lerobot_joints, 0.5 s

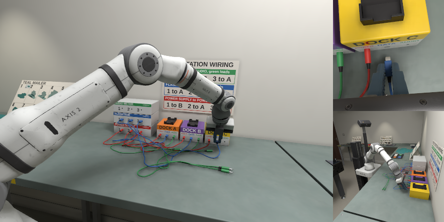R joints 31 50 63 24 48 -53, 747 -340 43, 45 7 -89, 15 -99 0, 11. Torso joints 400. Base. Camera -42 -416 324, 90 39 -20, 40 -92 4
{"j1.pos": 31.3, "j2.pos": 49.7, "j3.pos": 63.0, "j4.pos": 23.5, "j5.pos": 48.3, "j6.pos": -52.7, "grip.pos": 10, "t1.pos": 400.1, "forward.pos": 0.0, "left.pos": 0.0, "turn_left.pos": 0.0}

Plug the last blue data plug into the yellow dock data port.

{"j1.pos": 31.4, "j2.pos": 51.2, "j3.pos": 61.5, "j4.pos": 24.2, "j5.pos": 49.0, "j6.pos": -54.7, "grip.pos": 0, "t1.pos": 400.2, "forward.pos": -0.1, "left.pos": 0.0, "turn_left.pos": 0.0}
